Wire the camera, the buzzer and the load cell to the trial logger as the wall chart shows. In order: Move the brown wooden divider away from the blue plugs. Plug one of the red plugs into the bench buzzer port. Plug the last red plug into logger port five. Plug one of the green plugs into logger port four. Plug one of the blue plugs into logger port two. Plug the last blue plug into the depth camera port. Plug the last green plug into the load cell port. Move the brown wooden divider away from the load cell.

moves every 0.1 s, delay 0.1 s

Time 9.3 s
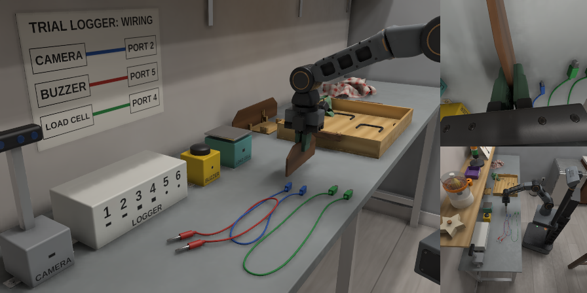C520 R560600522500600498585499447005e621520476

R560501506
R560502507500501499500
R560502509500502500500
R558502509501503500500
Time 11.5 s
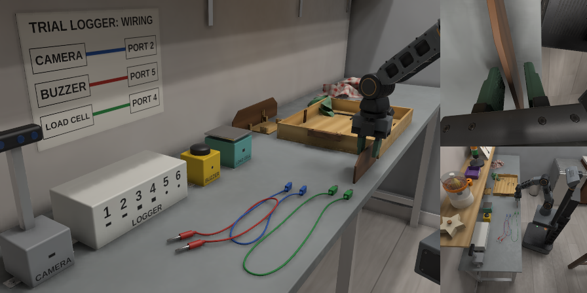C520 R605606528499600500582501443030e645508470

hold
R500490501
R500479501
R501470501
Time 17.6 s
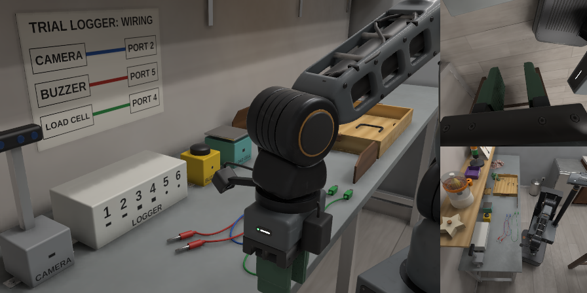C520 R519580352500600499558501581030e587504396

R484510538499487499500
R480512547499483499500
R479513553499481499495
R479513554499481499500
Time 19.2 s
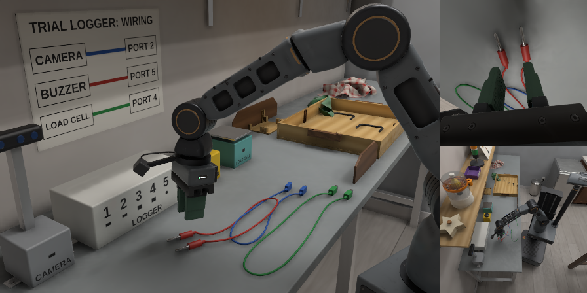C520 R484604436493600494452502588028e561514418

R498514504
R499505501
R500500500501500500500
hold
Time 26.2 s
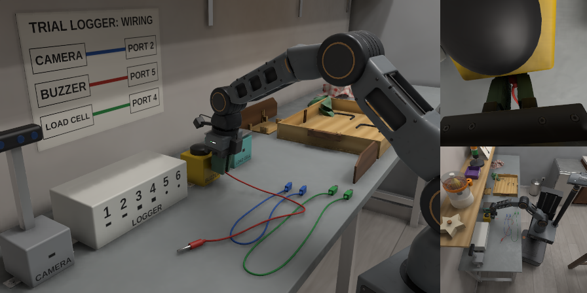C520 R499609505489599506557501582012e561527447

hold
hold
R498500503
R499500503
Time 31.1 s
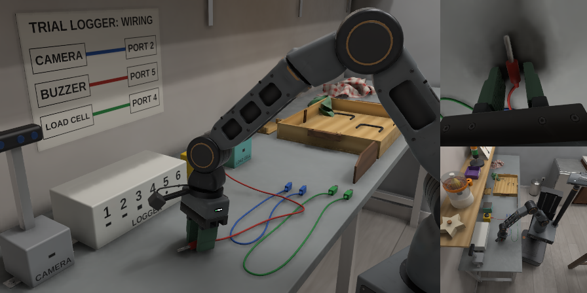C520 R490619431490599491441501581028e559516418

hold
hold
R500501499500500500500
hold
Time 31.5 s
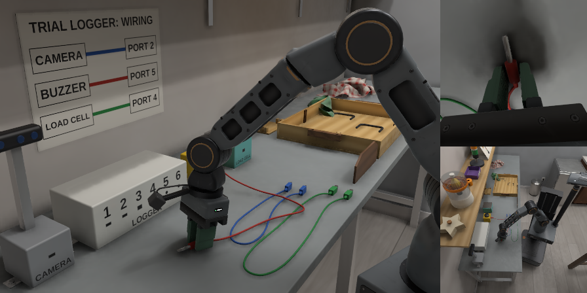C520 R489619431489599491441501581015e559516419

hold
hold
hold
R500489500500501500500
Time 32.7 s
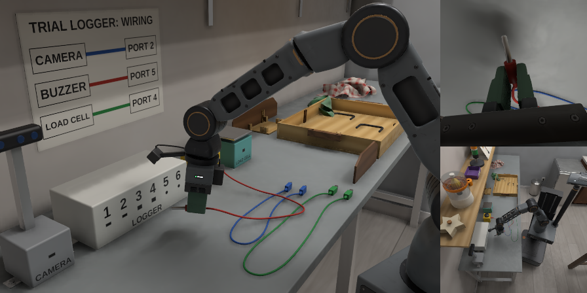C520 R487606447489599500509501600013e563514421

R494489529501536501500
R492499524501528501500
R490510519501519501500
R489519513501510501500
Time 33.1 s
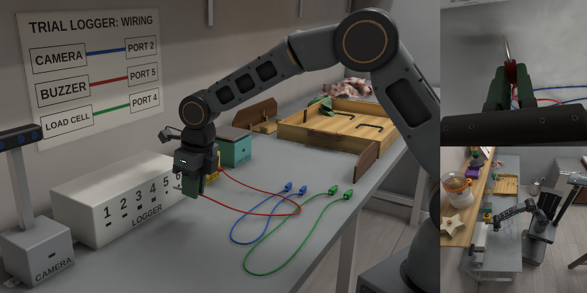C520 R485603457489599506550501587013e561516424

R491520508
R494513504
R498504501
hold
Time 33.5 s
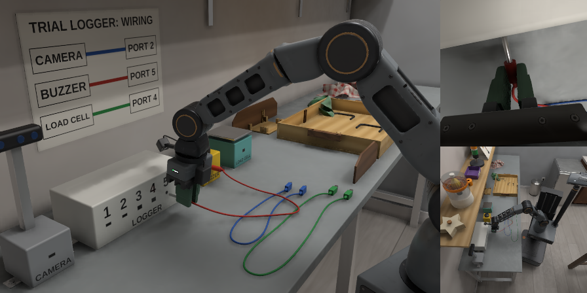C520 R481610461489599507557500582013e555521427

hold
R499500500
R498500501
R497500502
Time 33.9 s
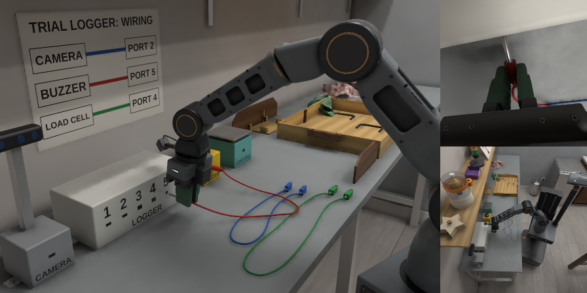C520 R481610461489599508557500582013e556521427

R497499502
R497499502
R497499502
R496500502
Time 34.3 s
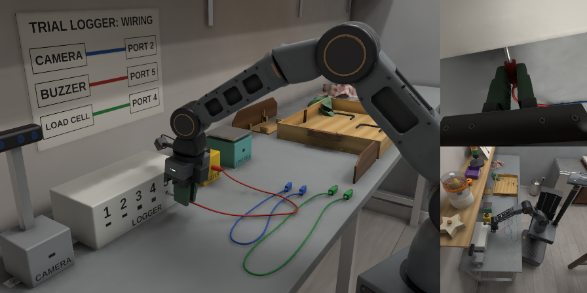C520 R479610462489599507557500582013e555522428

R496500502
R497500502
R496500503
R495501504
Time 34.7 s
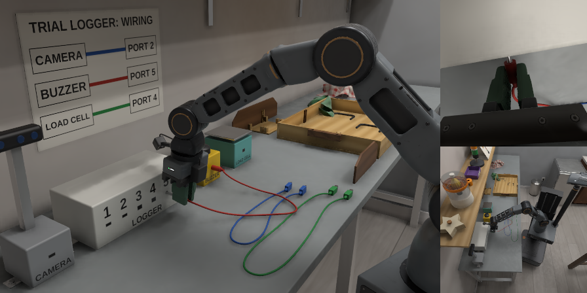C520 R478609463489599508557500582013e554523428

R495501503
R495500503
R494500504
R493500504
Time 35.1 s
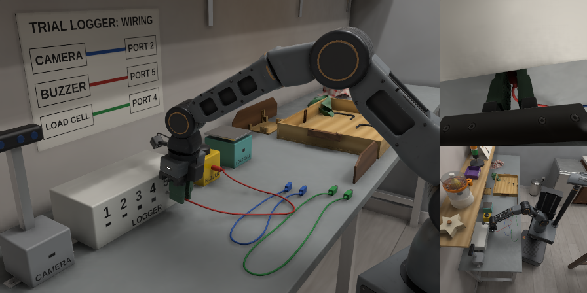C520 R477609464489599508557500582013e553524429

R493500504
R494501503
R492501504
R491501505
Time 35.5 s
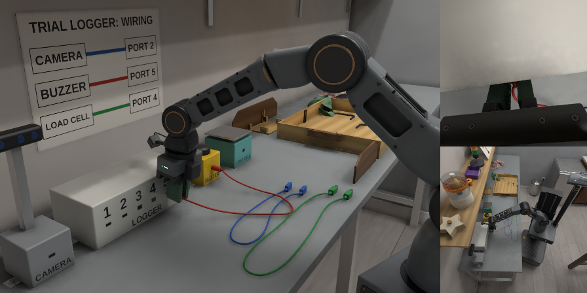C520 R475609465489599507557500582013e551526430

R491501505
R492501504
hold
hold
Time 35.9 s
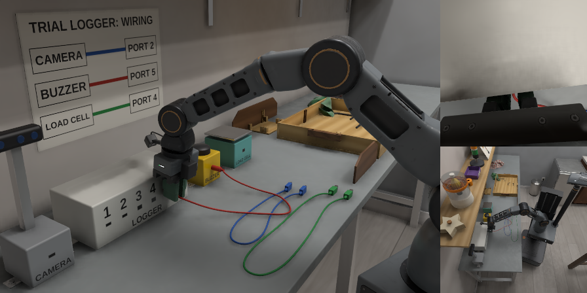C520 R473609467489599507557500582013e550528431

hold
R498501499
R501501498
R501501497
hold
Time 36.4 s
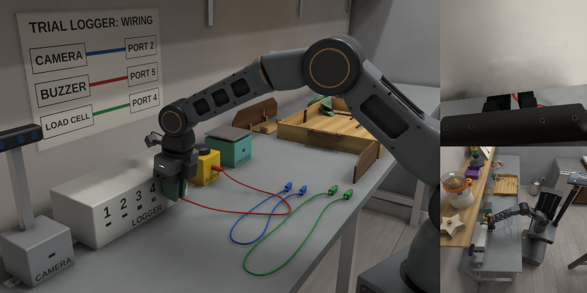C520 R473609467489599508557500582013e550527430

hold
R500500500500500500500
hold
hold
hold
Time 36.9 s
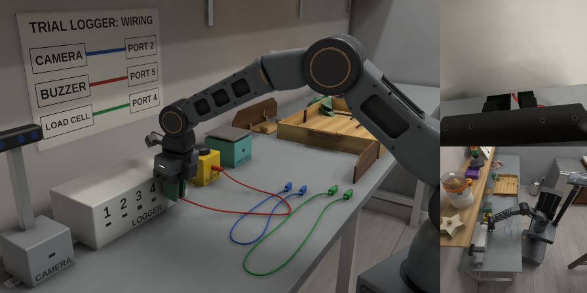C520 R473610467488599508557500582013e550527430

R500500499500500500515
hold
hold
hold
hold
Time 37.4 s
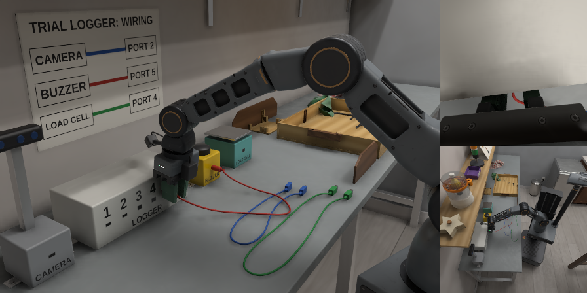C520 R473610466488599508557500582027e550527430

R500500501
hold
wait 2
R503487498499499499500
R507475496498500499500
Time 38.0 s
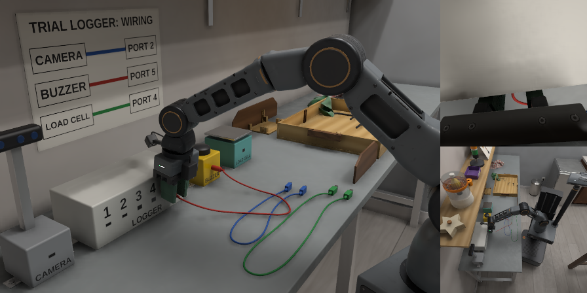C520 R473610467488599508557500582028e550527430

R520470495499504499500
R535474497500509498500
R549485505500517497500
R557496514500524496500
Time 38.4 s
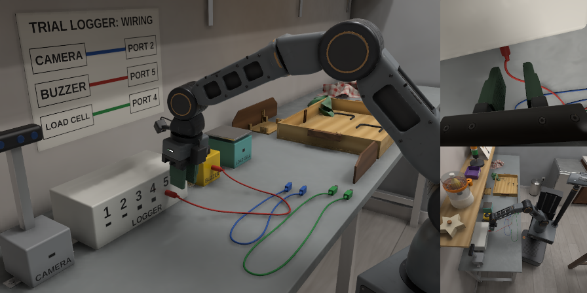C520 R481599465490599507562500579028e558519428

R560503517501527496500
R560503517501528497500
R561501517502529497500
R561501518502530498500
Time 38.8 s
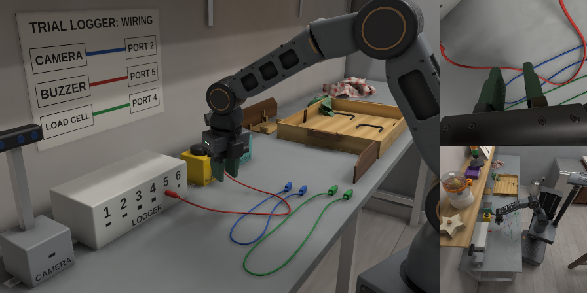C520 R506598471498599510586497551028e571511426

R561502518503530498500
R559503517503530499500
R558504515503530500500
R558505515504531500500
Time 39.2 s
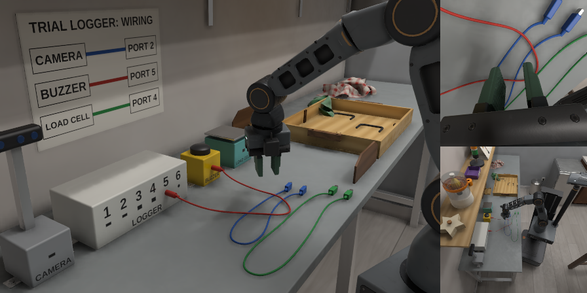C520 R531599479505599513599494510028e583506424

R557504515504532500500
R557504516505532500500
R555504515505531500500
R550506513505529501500
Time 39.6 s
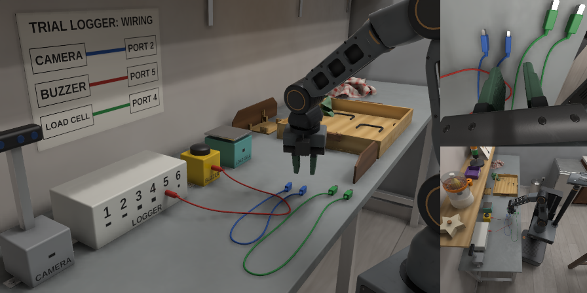C520 R552600484509598515595496470028e592503422

R534513508503520500500
R517519503502510500500
R506515502501504500500
hold
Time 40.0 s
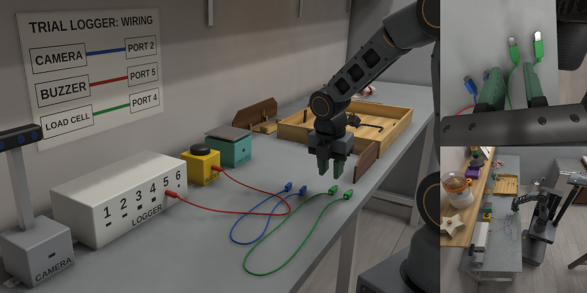C520 R570606489514598516579499438028e594503423

hold
hold
R502504499503500496500
R505509499506501492500
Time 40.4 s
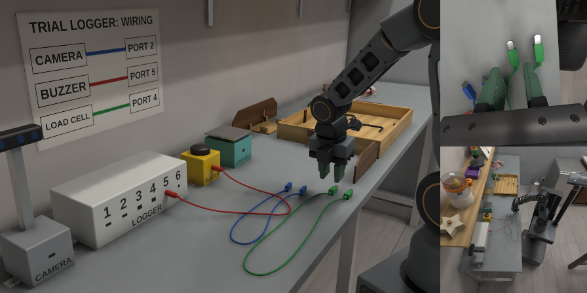C520 R571607489514598516578500438028e594504424

R505512499510501489500
R504512501512500488500
R500511502513499490500
R497510502512498494500
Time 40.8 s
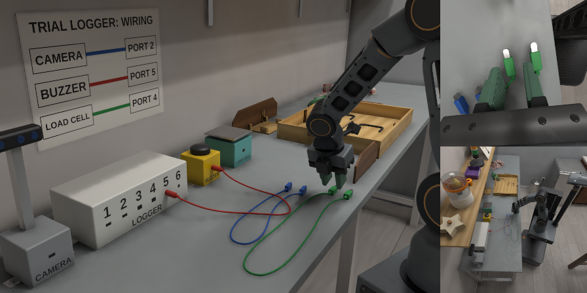C520 R572611489525593526577497437028e591505426

R497511501508498497500
R499513500504499499500
R499509500
R500504500
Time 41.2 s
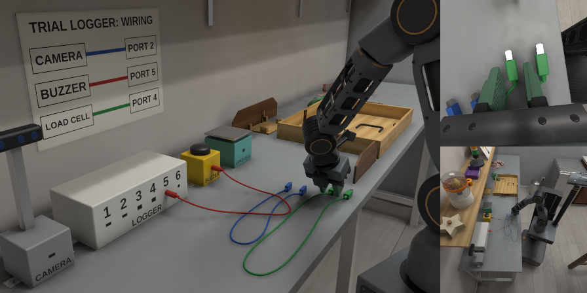C520 R572616490532586540579500438028e586506429

R500501500500500500473
hold
hold
hold
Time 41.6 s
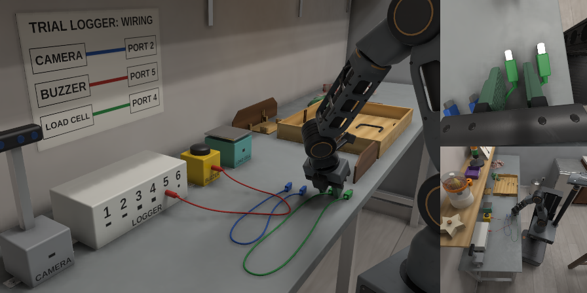C520 R571617490532586541579500438027e586507429

hold
hold
hold
hold
R499488498499499499500
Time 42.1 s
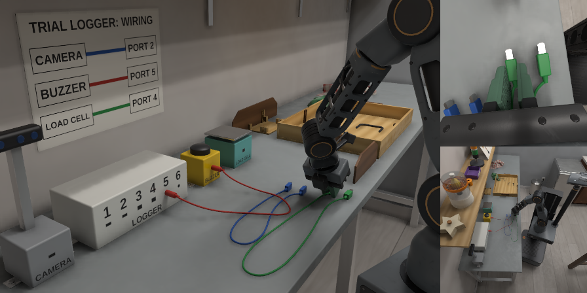C520 R571617490532586541579500438013e586507429

R497476494499495498500
R488474482499486494500
R480482470498477489500
R474486464498470486500
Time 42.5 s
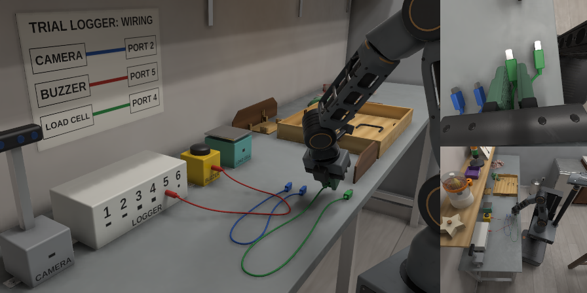C520 R569610486531585543584496446013e590504422

R473488462499468485500
R473489461500468485500
R472491462501468485500
R472491462502467485500
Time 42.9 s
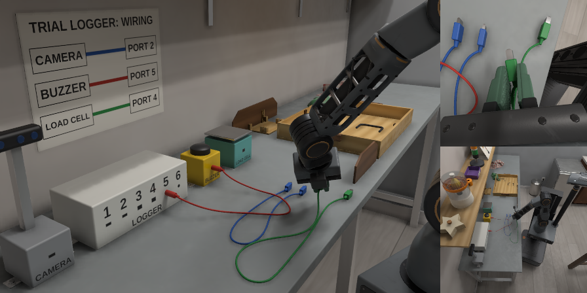C520 R559605472528580554596479482013e593502413

R471491461503467486500
R469490461505468486500
R467490462506468486500
R465490464507469485500
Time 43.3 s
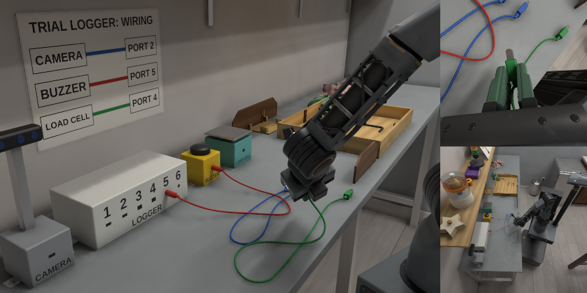C520 R547600456515572568587458525013e595502408

R462490465508471485500
R456490465510474486500
R451491467511476486500
R447494469512479486500
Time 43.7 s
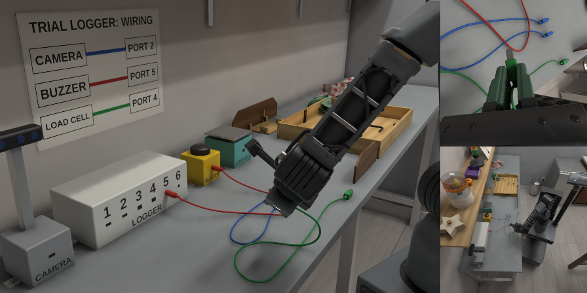C520 R530595438495561579555435553013e589503405

R444497471513482487500
R442498472514484489500
R442498475514487489500
R441499487516491488500
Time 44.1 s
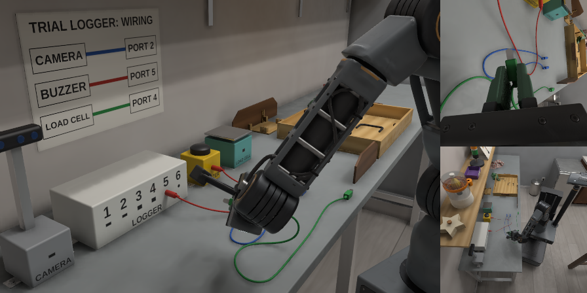C520 R507593425483547587526417550013e571508398

R443502503517496487500
R454505527516503487500
R468507546515508487500
R476508556513511488500
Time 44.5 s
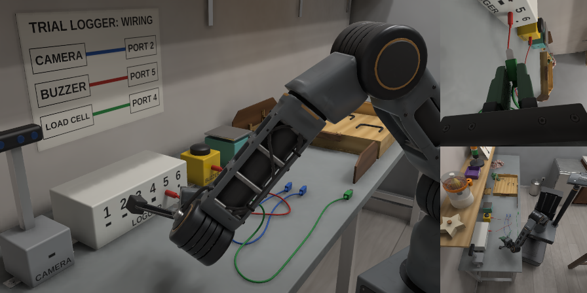C520 R484594426486529595507405530013e552522394

R479511556512512489500
R481516547509509492500
R484521536506506495500
R487524523
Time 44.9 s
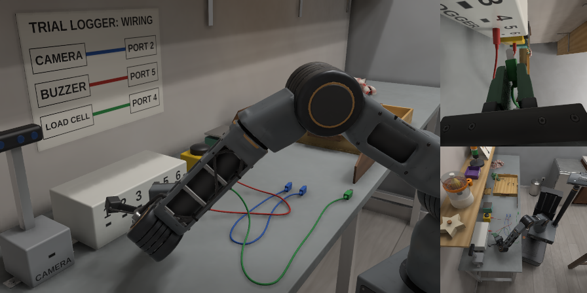C520 R476597446503515599496401515013e538537402

R490524513501501499500
R494515506
R498506502
hold
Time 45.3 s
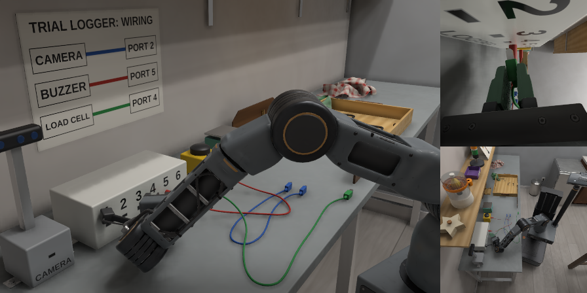C520 R470607454508511599493401512013e532547405

hold
hold
R499499502
R497499503500501500500
R496499504
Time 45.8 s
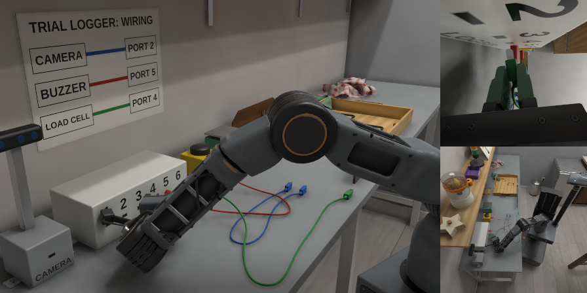C520 R470607454507511599493401512013e532547406

R496500504
R496500503
R495501503
R493501504
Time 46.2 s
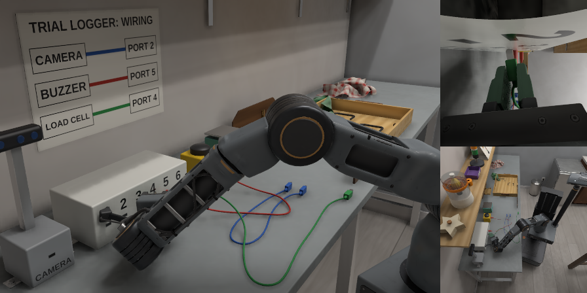C520 R469607456509511599493401512013e531549406

R492500505
R493500506
R494500506
R493500507
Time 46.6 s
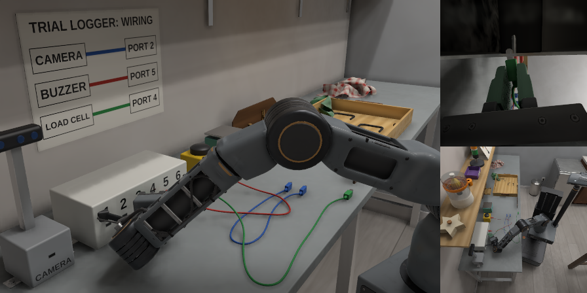C520 R467607456509511599493401512013e530551407

R491500508
R490500509
R499501502500499500500
R500500501500498501500
